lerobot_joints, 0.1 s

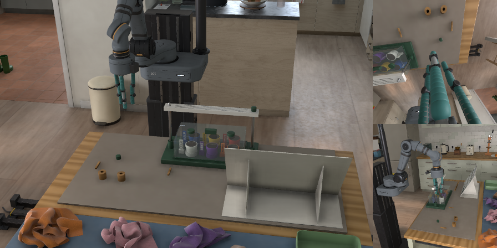R joints 21 -24 15 104 -19 71 -54, 536 -40 285, 0 1 -100, 60 -80 -1, 38. Torso joints 879. Base. Camera 2205 544 1141, -86 -17 -48, -19 98 -2
{"j1.pos": 21.2, "j2.pos": -23.7, "j3.pos": 15.3, "j4.pos": 104.1, "j5.pos": -19.1, "j6.pos": 71.3, "j7.pos": -54.2, "grip.pos": 29, "t1.pos": 879.0, "forward.pos": 0.0, "left.pos": 0.0, "turn_left.pos": 0.0}

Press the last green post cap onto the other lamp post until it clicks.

{"j1.pos": 23.1, "j2.pos": -22.6, "j3.pos": 19.4, "j4.pos": 106.7, "j5.pos": -17.1, "j6.pos": 63.5, "j7.pos": -52.9, "grip.pos": 29, "t1.pos": 879.0, "forward.pos": 0.0, "left.pos": 0.2, "turn_left.pos": 0.0}
